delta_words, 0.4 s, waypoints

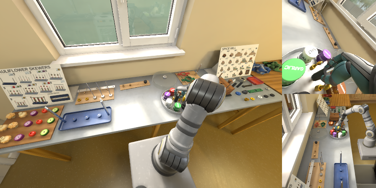R 283 554 464, -1 100 0, -72 -1 70, 18, tips 12 22 104, 18 53 105, 3 52 105. Base. Camera 635, 0 75 66, 100 0 0

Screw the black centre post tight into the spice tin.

R right 1 cw 53 close 15t502515496i499491497m500497499 B500500500
